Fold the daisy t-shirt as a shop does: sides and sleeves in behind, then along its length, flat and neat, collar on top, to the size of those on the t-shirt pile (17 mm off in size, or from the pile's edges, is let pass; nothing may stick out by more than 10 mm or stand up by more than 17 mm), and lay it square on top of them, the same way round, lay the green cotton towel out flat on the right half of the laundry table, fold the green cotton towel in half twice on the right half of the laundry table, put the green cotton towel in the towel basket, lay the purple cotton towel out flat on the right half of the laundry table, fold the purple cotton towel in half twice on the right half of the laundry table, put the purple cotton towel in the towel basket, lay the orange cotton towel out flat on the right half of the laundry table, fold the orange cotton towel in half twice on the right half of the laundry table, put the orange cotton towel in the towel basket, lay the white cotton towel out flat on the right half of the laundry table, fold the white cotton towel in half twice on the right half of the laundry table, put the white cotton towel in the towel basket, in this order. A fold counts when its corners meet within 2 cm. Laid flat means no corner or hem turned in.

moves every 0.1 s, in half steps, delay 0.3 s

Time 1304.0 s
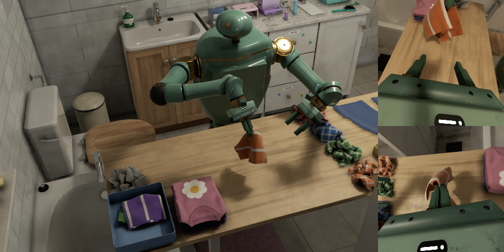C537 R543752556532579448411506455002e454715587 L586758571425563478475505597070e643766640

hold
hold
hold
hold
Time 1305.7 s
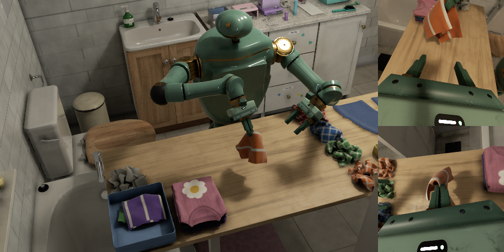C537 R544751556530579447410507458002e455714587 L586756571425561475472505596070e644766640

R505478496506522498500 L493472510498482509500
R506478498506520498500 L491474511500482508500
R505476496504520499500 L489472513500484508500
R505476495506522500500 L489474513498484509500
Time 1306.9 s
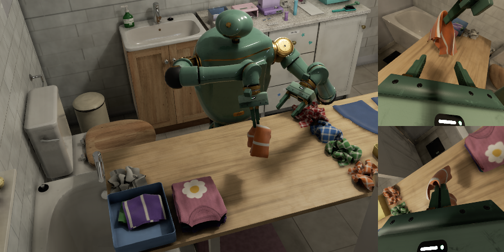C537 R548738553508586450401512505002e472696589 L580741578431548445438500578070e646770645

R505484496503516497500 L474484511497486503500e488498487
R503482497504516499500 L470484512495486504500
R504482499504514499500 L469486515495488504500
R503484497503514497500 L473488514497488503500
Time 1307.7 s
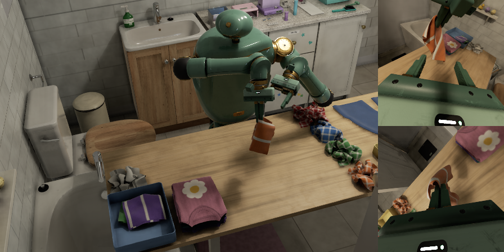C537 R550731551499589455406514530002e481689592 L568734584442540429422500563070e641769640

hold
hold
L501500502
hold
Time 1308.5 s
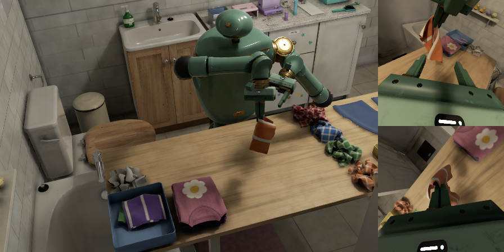C537 R550730551498590456407514533002e482689592 L566733585444539427421500561070e640768638

hold
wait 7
L509494493501504498530
L518488483503510497500
L527482472505516495500
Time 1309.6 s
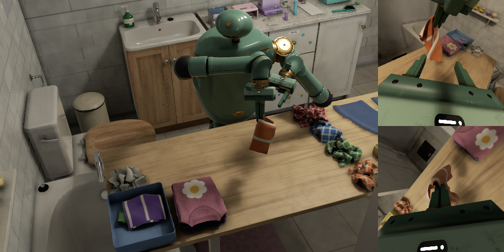C537 R550730551498590456407514533002e482689592 L566733585444539427421500561070e640768638

L533480462507520494500
L530482458507522494500e504472484
L524486460507522494500e497474480
R498498501502500499500 L514488463507522494500e494472477
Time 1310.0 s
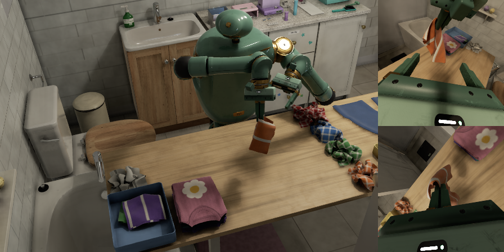C537 R550730551498590456407514533002e482689592 L570731580439543434426500568100e642765638

L509492464506520492500e489470476
L497502468504516493500
L489510470503512495500
R501500502 L482516472503510495500
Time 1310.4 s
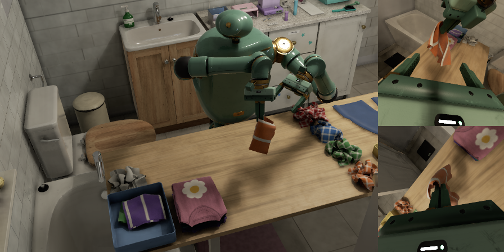C537 R550730551498590456407514533002e482689592 L575728571431549447439499579100e642759634

L475518472503510495500
L472518475503510495500
L471518477503508497500
L474516482501504498500
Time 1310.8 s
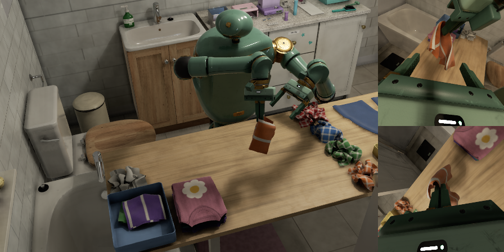C537 R550730551498590456407514533002e482689592 L572731564428554456447500585100e638756629

L475516486
L476516488
L478516489
L478516489
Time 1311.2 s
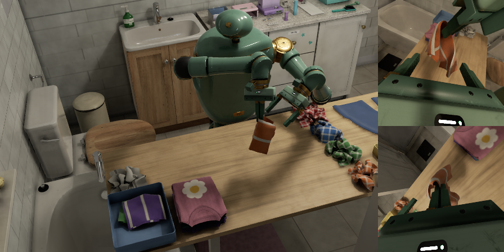C537 R550730551498590456407514533002e482689592 L566735559427556461452499588100e632755625

L481518491
L483514492
L488508495
hold
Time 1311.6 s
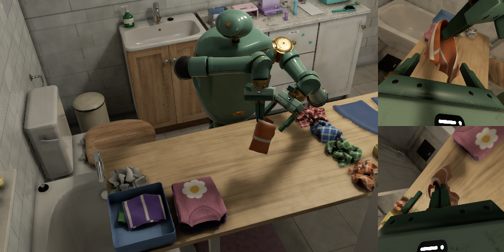C537 R550730551498590456407514533002e482689592 L561739557427556460452499587100e628757624

Le494508500
L501500502
hold
hold
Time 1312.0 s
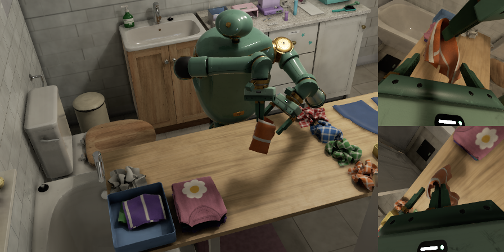C537 R550730551498590456407514533002e482689592 L559740556428556460451499587100e626758624

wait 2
R500498500502496499500 L498498501500502500496
R498498501504492499500 L496496501
R498500501506486498500 L496496499500502500496
R499500502508482498500 L496496499499502498500
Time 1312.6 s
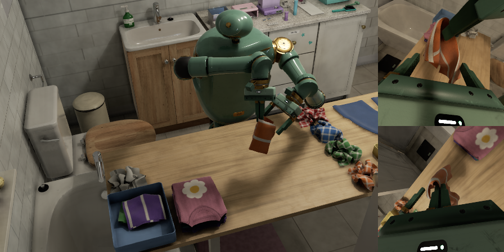C537 R550730551498590456407514533002e482689592 L559741556428556460451499587100e625759624

R500500500507480496500 L496496499499502498496
R500498500507480496500 L496498499500502500500
R501498502510480497500 L496498501502504499496
R501498502510480497500 L498498501
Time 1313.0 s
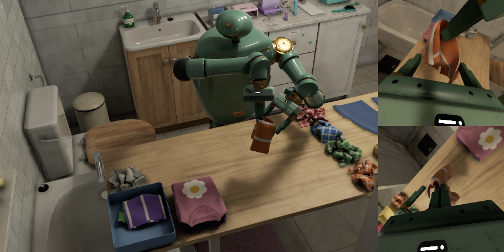C537 R550730551503592460404513525002e480691591 L559740555427556461453500588093e625758623

R501498502510478497500 L498496499499502498496
R498500501508480498500 L496496499499502498500
R500500500508480498500 L494496500501502498496
R501500502510480497500 L494496500502504499500
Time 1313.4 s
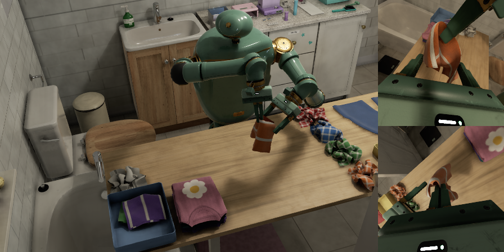C537 R550730550511594467402515511002e477694590 L558740555427557463455499589085e624757622

R501498502510480497500 L496496499500504500496
R500498500508480498500 L498496499
R500498500505484496500 L498498499499502498496
R501498502503490497500 L498498501
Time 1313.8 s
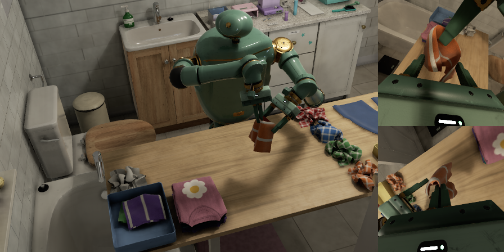C537 R550730550517595475401516497002e476697588 L557739555427558465457499590077e623755621

R498498501502494499500 L498498501500500500496
hold
R501498502 L501498502500500500496
hold
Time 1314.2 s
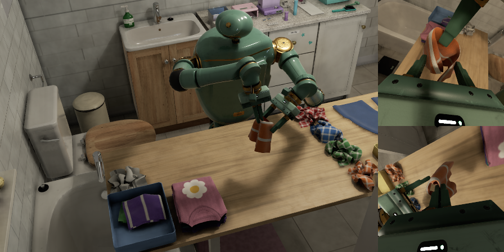C537 R550730550521596482403519486002e476700587 L556739554426559466458500591069e622754621

L499498502500500500496
hold
L500500500500500500496
hold
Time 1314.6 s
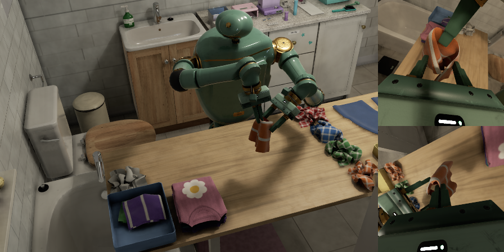C537 R550730550521596483403519485002e476700587 L556739554426559466458500591057e622754621

L501498502500500500497
hold
hold
hold
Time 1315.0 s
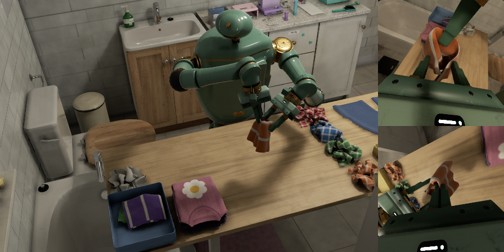C537 R550730550521596483403519485002e476700587 L556739554426559466458499591053e622754621

hold
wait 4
L500500500500500500496
L502500499
L504498499500500500496
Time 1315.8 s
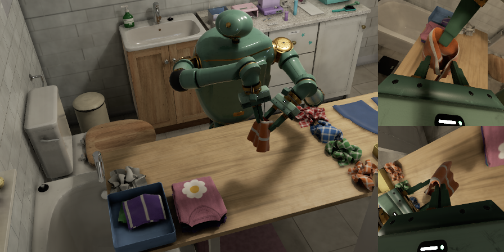C537 R550730550521596483403519485002e476700587 L556739554426559466458499591050e623754621

L506498500
L504498499500500500496
L502500499
L500500500500500500496
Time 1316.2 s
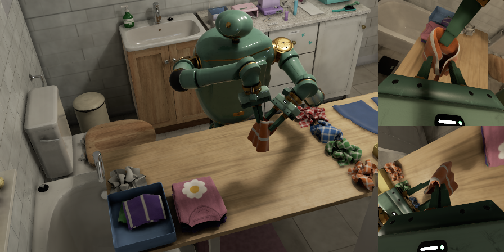C537 R550730550521596483403519485002e476700587 L557739554426559466458499591041e623754621

hold
L501498502500500500496
hold
L498498501500500500496
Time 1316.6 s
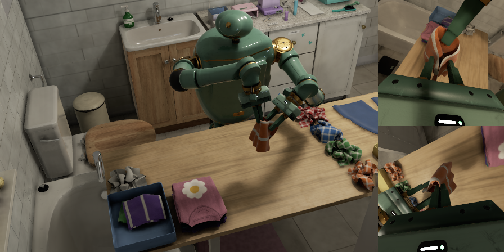C537 R550730550521596483403519485002e476700587 L558739553426559467458499591033e623754621

hold
L501498502499500498496
L501498502
L501498502498500501496
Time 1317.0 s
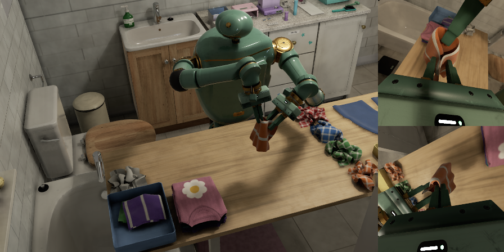C537 R550730550521596483403519485002e476700587 L557739553426559467458499591025e623754621

hold
L501500502500500500496
hold
hold
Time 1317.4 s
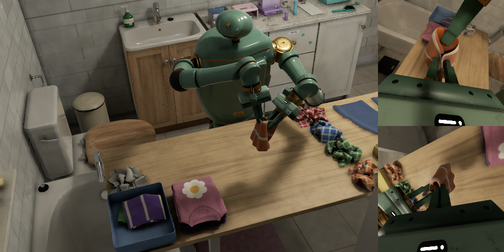C537 R550730550521596483403519485002e476700587 L558739553426559466458500591017e623754621

hold
hold
L498498501
hold
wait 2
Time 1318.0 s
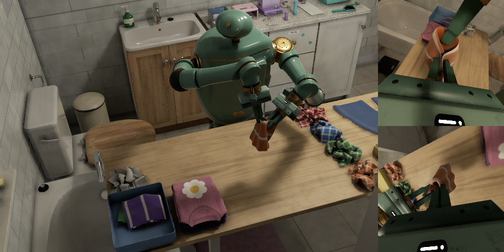C537 R550730550521596483403519485002e476700587 L558739553427559466458500591013e623754621

hold
L501500502500500500497
L501500502500500500496
hold
L501498502500500500497
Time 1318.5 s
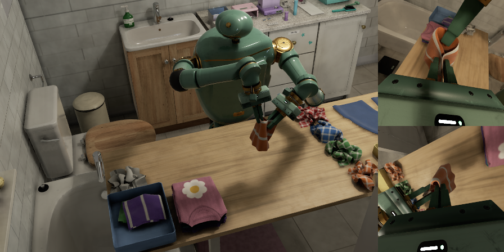C537 R550730550521596483403519485002e476700587 L557739553427559466458500591013e623754621

hold
hold
hold
hold
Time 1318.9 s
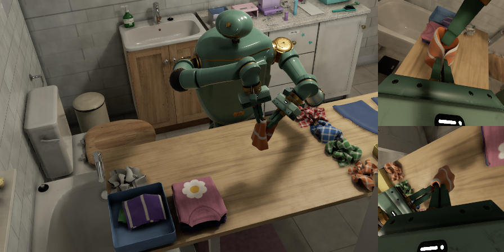C537 R550730550521596483403519485002e476700587 L558739553426559466458500591004e623754621

L498498501500500500496
hold
hold
L501500502500500500509
